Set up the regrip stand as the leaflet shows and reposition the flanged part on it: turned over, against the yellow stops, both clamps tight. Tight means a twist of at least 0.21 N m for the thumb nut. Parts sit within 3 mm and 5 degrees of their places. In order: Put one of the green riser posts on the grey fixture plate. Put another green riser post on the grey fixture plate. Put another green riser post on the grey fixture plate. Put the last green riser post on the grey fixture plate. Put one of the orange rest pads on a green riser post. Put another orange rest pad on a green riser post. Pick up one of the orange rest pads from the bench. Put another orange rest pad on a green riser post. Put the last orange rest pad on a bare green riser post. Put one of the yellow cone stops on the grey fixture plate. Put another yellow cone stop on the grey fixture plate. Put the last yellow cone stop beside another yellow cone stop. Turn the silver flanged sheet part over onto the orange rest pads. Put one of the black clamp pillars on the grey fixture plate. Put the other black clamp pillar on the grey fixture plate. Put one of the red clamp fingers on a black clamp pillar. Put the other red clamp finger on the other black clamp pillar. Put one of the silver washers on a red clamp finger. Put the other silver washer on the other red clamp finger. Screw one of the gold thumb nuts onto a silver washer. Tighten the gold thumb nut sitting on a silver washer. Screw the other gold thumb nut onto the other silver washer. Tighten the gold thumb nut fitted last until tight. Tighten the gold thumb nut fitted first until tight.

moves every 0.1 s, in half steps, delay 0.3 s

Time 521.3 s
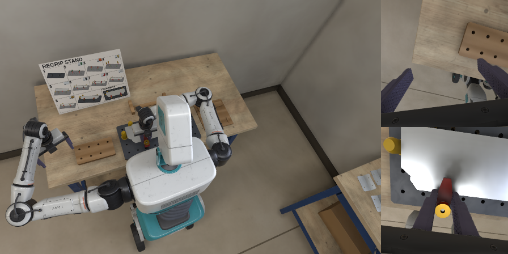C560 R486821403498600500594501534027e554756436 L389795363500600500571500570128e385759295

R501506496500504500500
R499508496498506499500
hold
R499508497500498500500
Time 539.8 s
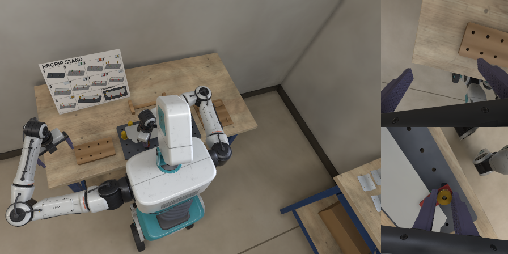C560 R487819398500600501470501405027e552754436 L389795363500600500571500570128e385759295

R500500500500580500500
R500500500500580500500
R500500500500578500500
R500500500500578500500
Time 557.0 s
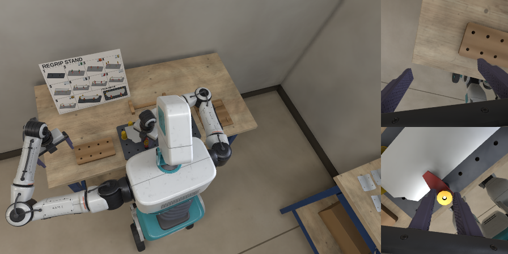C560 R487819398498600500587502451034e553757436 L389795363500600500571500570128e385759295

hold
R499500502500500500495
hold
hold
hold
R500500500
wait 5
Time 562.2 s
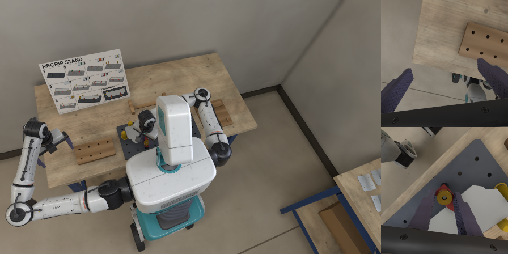C560 R488819398501600500413501550044e552757436 L389795363500600500571500570128e385759295

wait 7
R500500500500486500500
R500500500500462500500
R500500500500444500500
R500500500500438500500
R500500500500438500500
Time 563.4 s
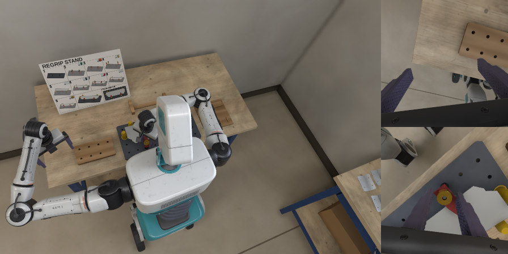C560 R488819398501600500409501542044e552757436 L389795363500600500571500570128e385759295

R500500500500440500500
R500500500500440500500
R500500500500438500500
R500500500500438500500
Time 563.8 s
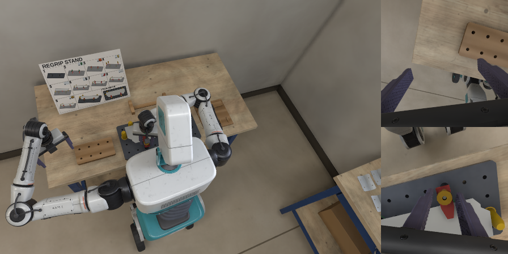C560 R488819398501600501400501498044e552757436 L389795363500600500571500570128e385759295

R500500500500440500500
R500500500500440500500
R500500500500440500500
R500500500500438500500
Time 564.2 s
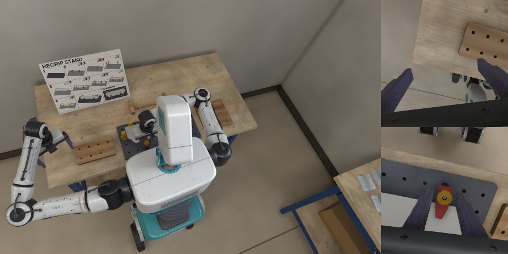C560 R487819398501600501412501453044e552757436 L389795363500600500571500570128e385759295

R500500500500438500500
R499500502500440500500
R499500502500440500500
R500500500500438500500
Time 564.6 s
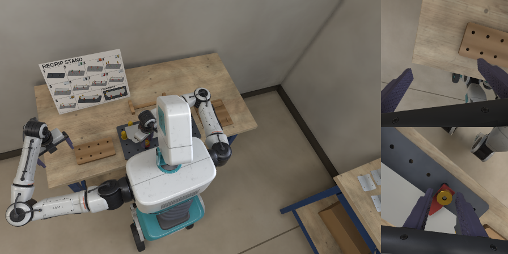C560 R487819398500600501442501418044e552757436 L389795363500600500571500570128e385759295

R499500497500438500500
R498500499500440500500
R500500500500440500500
R502500501500440500500
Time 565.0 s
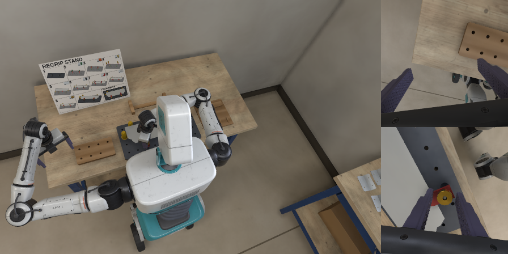C560 R487819398500600501479501402044e552757436 L389795363500600500571500570128e385759295

R500500500500438500500
R500500500500438500500
R500500500500440500500
R500500500500440500500
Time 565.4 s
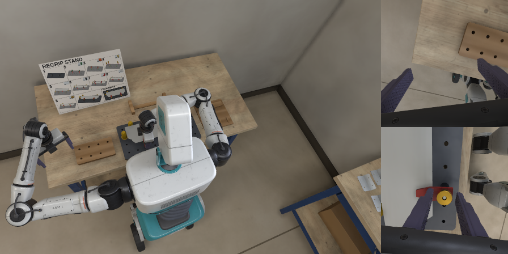C560 R487819398499600501525501403044e552757436 L389795363500600500571500570128e385759295

R500500500500438500500
R500500500500438500500
R500500500500454500500
R500500500500478500500
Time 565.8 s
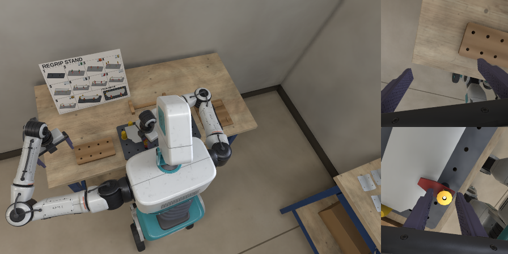C560 R487819398498600501570501429044e553757436 L389795363500600500571500570128e385759295

hold
hold
hold
hold
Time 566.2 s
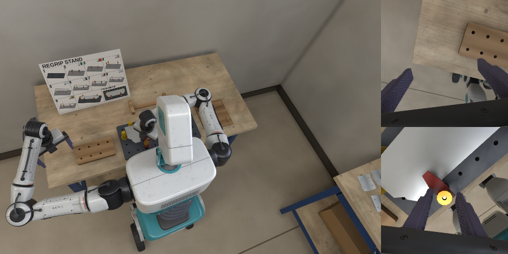C560 R487819398498600500587502451044e553757436 L389795363500600500571500570128e385759295

hold
hold
R498500499500500500495
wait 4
R502500501500500500495
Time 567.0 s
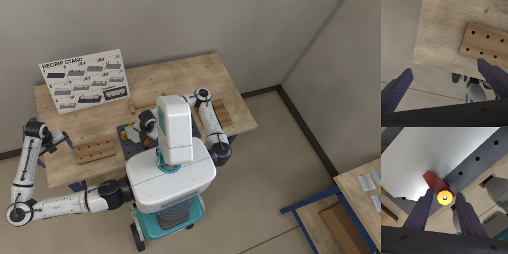C560 R487819398498600500587501450044e553757436 L389795363500600500571500570128e385759295

hold
R500500500500500500495
hold
R500500500500500500495
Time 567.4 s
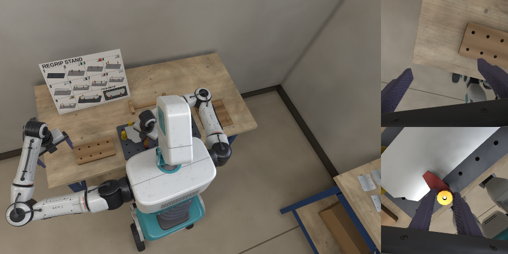C560 R487819398498600500587502450034e553757436 L389795363500600500571500570128e385759295

hold
R499500502500500500495
hold
hold
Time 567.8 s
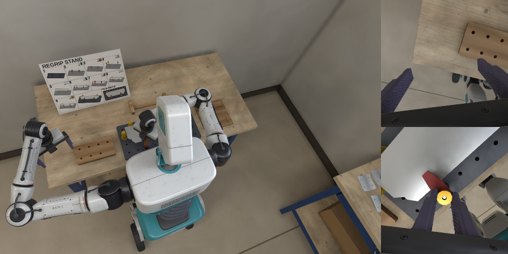C560 R487819398498600500587501451027e553757436 L389795363500600500571500570128e385759295

hold
hold
R500500500
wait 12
R500500500500518500500
R500500500500550500500
R500500500500572500500
R500500500500578500500
R500500500500578500500
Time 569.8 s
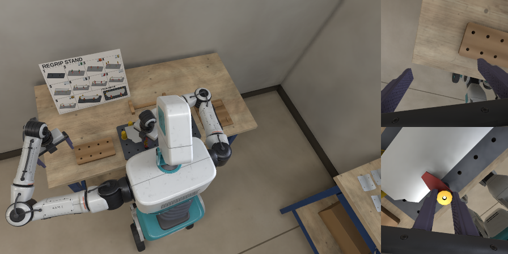C560 R487819398498600500581501442027e553757436 L389795363500600500571500570128e385759295

R500500500500578500500
R500500500500580500500
R500500500500580500500
R500500500500578500500
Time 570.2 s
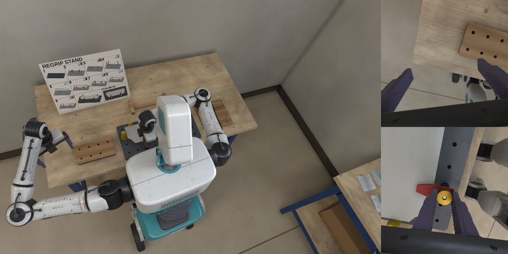C560 R487819398499600501542501409027e552758436 L389795363500600500571500570128e385759295

R500500500500578500500
R500500500499580502500
R500500500499580502500
R500500500500578500500
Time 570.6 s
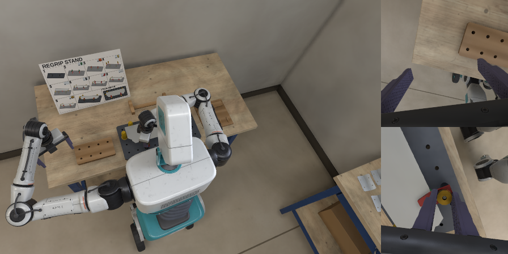C560 R487819398500600501484501401027e552758436 L389795363500600500571500570128e385759295

R500500500500578500500
R500500500500580500500
R500500500500580500500
R500500500500578500500
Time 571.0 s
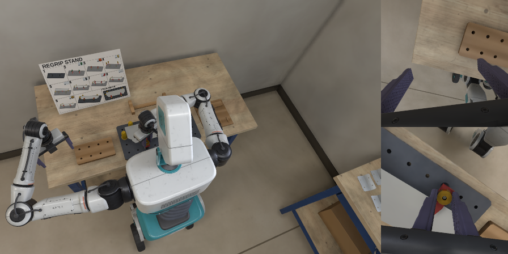C560 R487819399500600502426501433027e552758436 L389795363500600500571500570128e385759295

R500500500500578500500
R500500500500580500500
R500500500500580500500
R500500500499580502500
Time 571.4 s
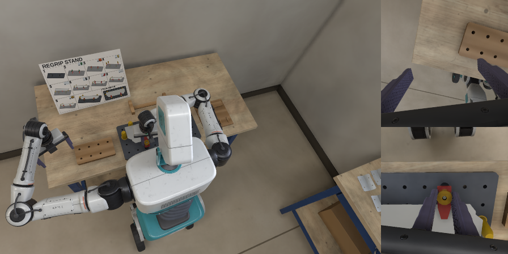C560 R488819399501600501402501479027e552758436 L389795363500600500571500570128e385759295

R500500500499562502500
R500500500500530500500
R500500500500496500500
hold
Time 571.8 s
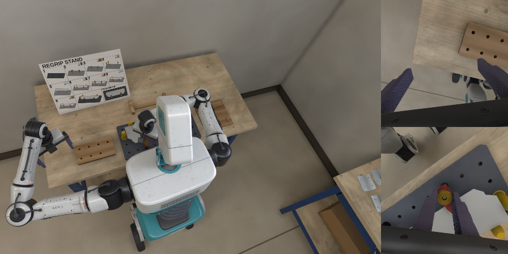C560 R488819398501600501409500543027e552759436 L389795363500600500571500570128e385759295

hold
R500500500500500500500
hold
R500500500500500500517
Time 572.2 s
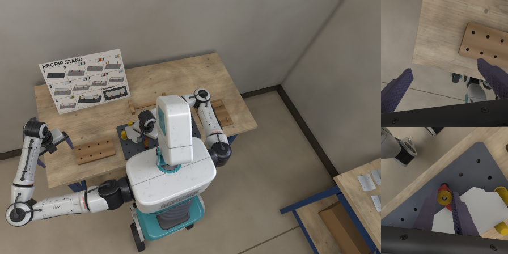C560 R488819398501600500410500544027e552759436 L389795363500600500571500570128e385759295

hold
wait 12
R500500500500490500500
R500500500500466500500
R500500500500446500500
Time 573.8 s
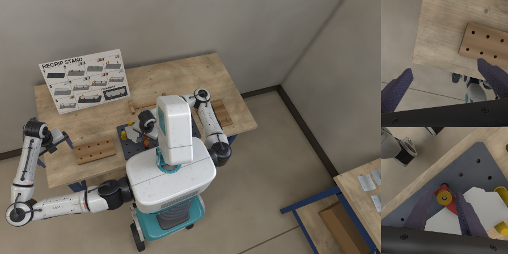C560 R488819398501600500410500544044e552759436 L389795363500600500571500570128e385759295

R500500500500440500500
R500500500500440500500
R500500500500440500500
R500500500500438500500
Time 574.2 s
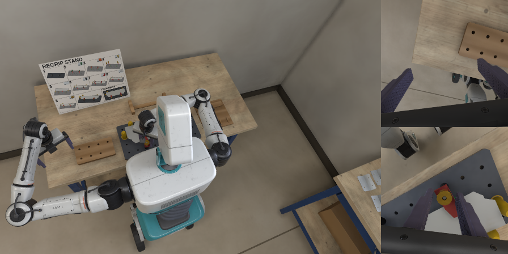C560 R488819398501600501403500523044e552759436 L389795363500600500571500570128e385759295

R500500500500438500500
R500500500500440500500
R499500502500450500500
R499500502500472500500
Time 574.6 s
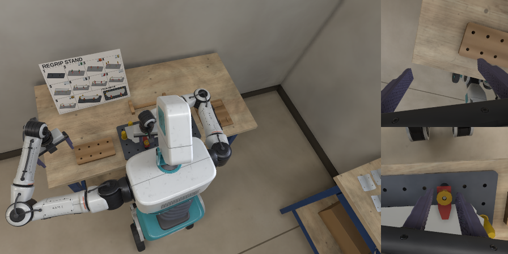C560 R487819398500600501403501477044e552759436 L389795363500600500571500570128e385759295

hold
hold
hold
hold
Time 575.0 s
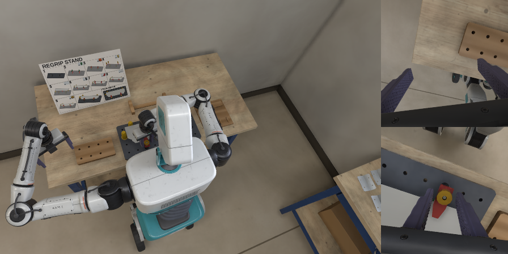C560 R487819399500600501417501445044e552758436 L389795363500600500571500570128e385759295

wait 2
R503500499500500500495
hold
R500500500
hold
R500500500500500500495
R500500500
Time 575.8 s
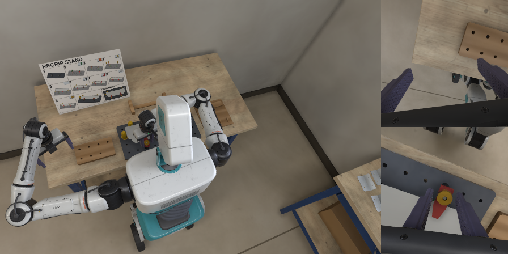C560 R488819398500600501417501445044e552758436 L389795363500600500571500570128e385759295

R500500500500500500495
hold
R500500500500500500495
hold
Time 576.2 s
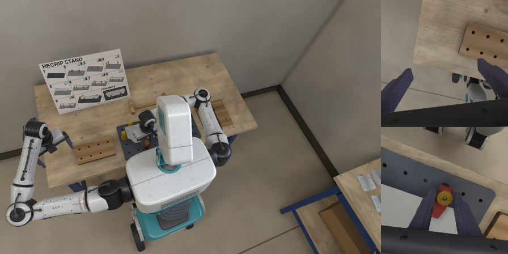C560 R488819398500600501417501445034e552758436 L389795363500600500571500570128e385759295

R500500500500500500495
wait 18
R500500500500504500500
R500500500500512500500
R500500500500518500500
R500500500500520500500
R500500500500522500505
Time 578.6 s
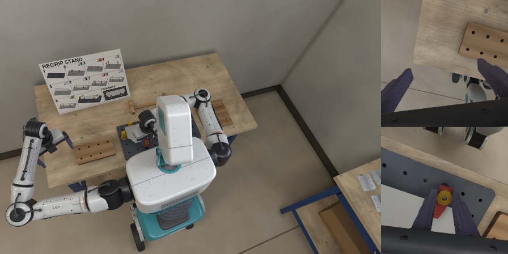C560 R487819398500600501416500446029e552758436 L389795363500600500571500570128e385759295

R500500500500522500500
R500500500500522500505
R500500500500520500500
R500500500500522500505
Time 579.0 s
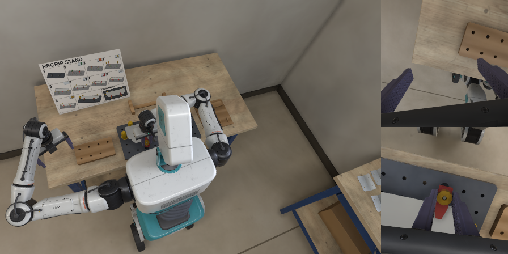C560 R487819398500600501409500459028e552759436 L389795363500600500571500570128e385759295

R500500500500522500500
R500500500500498500500
hold
hold
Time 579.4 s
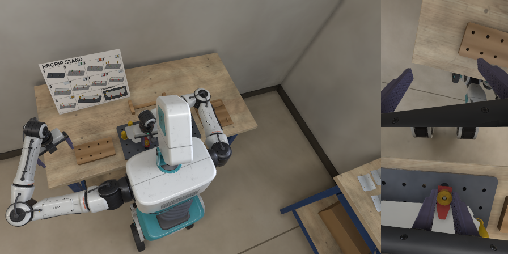C560 R488819398500600501404500471028e552759436 L389795363500600500571500570128e385759295

hold
hold
R500500500500500500516
hold
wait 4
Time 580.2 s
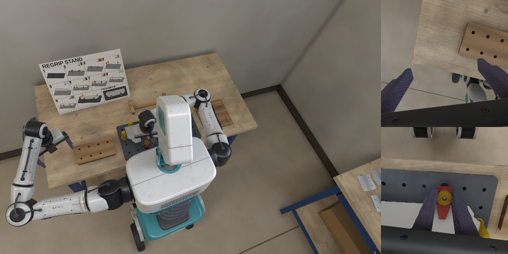C560 R488819398500600501404500472028e552759436 L389795363500600500571500570128e385759295

hold
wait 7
R500480500
R500456500
R503436505
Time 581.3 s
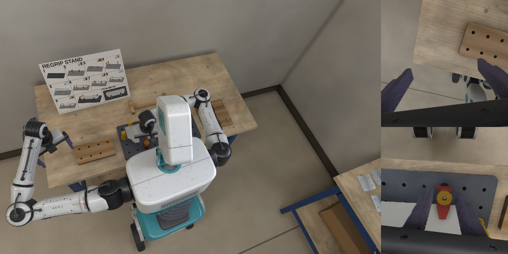C560 R488819398500600501404500472044e552759436 L389795363500600500571500570128e385759295

R507426511500500500516e510448501
R513426525
R520432541500500500533e535452503
R524438553e548442501
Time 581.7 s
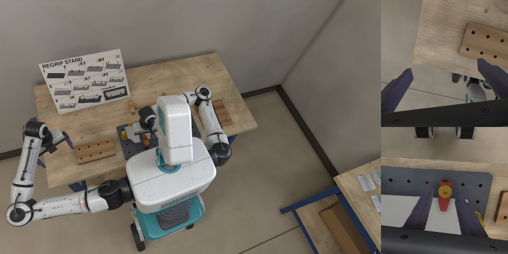C560 R488809399500600501404500472044e552754436 L389795363500600500571500570128e385759295

R526440560500500500540e552440496
R529442563500500500519
R531444563499500497517e549456493
R529444565e544452489
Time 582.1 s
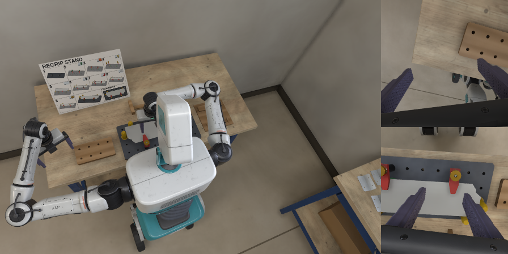C560 R492794409500600501404500472084e560742436 L389795363500600500571500570128e385758295

R525444563500500500513e539452486
R524450559e532458486
R523454552502500501506e527460484
R517466537
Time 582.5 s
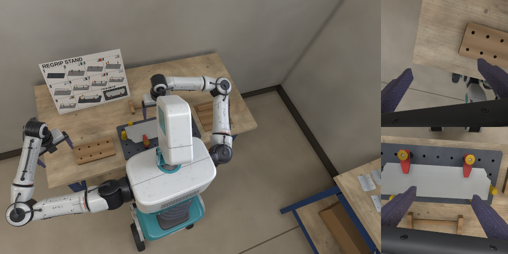C560 R499782422500600500404500472119e570732435 L389795363500600500571500570128e385759295

R511476523
R504488512
hold
R500500500
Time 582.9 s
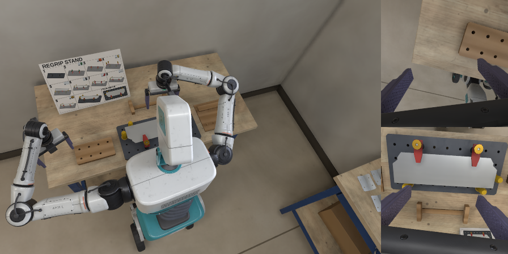C560 R503773432500600500404500472128e576725432 L389795363500600500571500570128e385759295

hold
hold
hold
hold
